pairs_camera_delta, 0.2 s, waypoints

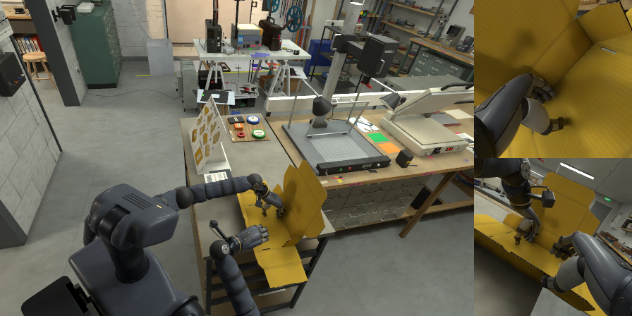R 73 320 1082, 28 37 89, 82 -58 -2, 48, tips 16 16 125, 21 79 125, 4 79 125, -12 80 122, -27 82 110. L 164 270 1245, -7 77 63, -100 -7 -3, 44, tips 16 -17 124, 21 -77 126, 4 -77 125, -12 -77 122, -27 -79 110. Base. Camera 1860, 8 -77 -63

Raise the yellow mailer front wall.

R: position x=+4 y=-4 z=+4 rotation rx=+1.8 ry=-1.3 rz=+0.2 grip=-14 thumb thumb_x=+3 thumb_y=+8 thumb_z=-2 index index_x=+0 index_y=+0 index_z=+0 middle middle_x=+0 middle_y=-1 middle_z=+0 ring ring_x=+0 ring_y=-2 ring_z=+0 little little_x=+0 little_y=-1 little_z=+0 | L: position x=-2 y=+6 z=+5 rotation rx=+0.0 ry=-0.7 rz=-0.3 grip=+5 thumb thumb_x=+3 thumb_y=+7 thumb_z=+0 index index_x=+0 index_y=+0 index_z=+0 middle middle_x=+0 middle_y=+0 middle_z=+1 ring ring_x=+0 ring_y=+0 ring_z=+0 little little_x=+0 little_y=+0 little_z=+0 | base forward=+0 left=+0 turn_left=+0.0
